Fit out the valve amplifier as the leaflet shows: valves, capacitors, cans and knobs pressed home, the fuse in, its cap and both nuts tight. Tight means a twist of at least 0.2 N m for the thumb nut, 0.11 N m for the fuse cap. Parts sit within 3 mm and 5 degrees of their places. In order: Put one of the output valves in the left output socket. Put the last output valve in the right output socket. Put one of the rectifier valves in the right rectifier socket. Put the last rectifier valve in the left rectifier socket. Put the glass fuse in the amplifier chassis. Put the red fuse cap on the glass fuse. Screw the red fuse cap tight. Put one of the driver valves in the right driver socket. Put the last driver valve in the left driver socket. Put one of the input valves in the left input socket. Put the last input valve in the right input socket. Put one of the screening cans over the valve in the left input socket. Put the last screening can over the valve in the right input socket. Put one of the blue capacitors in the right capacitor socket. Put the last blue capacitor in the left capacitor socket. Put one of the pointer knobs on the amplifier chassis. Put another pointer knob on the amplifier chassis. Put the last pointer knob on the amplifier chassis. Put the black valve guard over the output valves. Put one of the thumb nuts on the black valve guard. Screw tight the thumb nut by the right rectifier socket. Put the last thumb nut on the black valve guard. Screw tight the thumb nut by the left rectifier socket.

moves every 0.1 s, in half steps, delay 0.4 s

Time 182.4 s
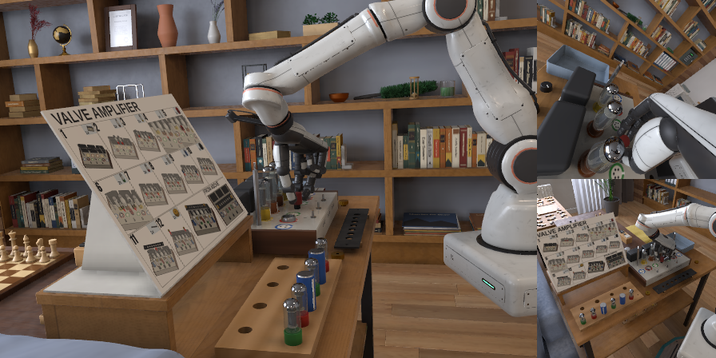C511 R513570572500600505563497578019t518543677i535582678m509583678r486558583l470558575e592468525

Rt502502500i499503500m500503500r500500503l500500504
Rm500499500r500500503
Rr500500503l500500502
R500498500500492500500r500500503l500500502
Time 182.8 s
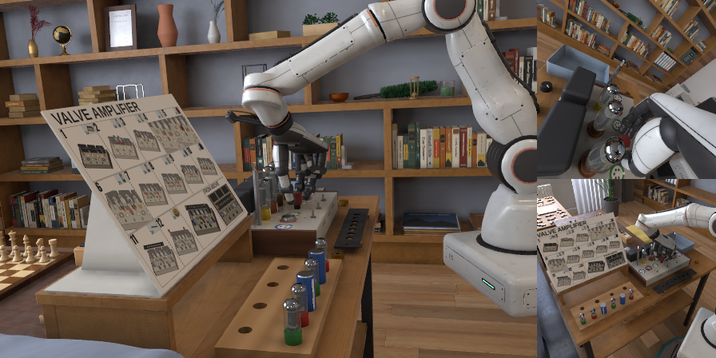C511 R513570572500600505563497578033t520538676i534591678m509592678r486557586l470557578e591468525

R500498500500456500500r500500503l500499502
R503498500500418500500r500500503
R504496498500400503500r499500503l500499501
R503496500500404503500l501499501
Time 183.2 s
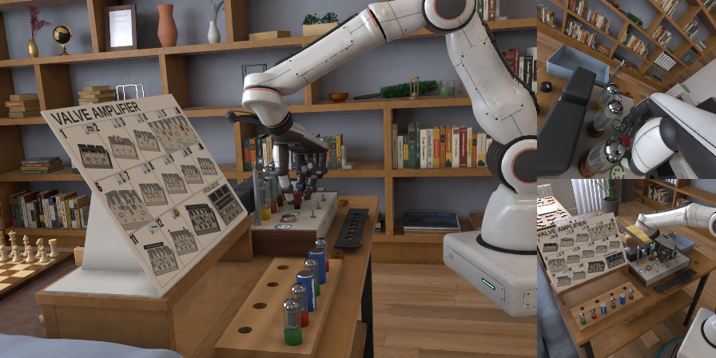C511 R513570572500600505562497578031t521540677i534592678m509593678r486557590l469557581e591468525

R504496498501440501500r500500501l501499501
hold
hold
hold
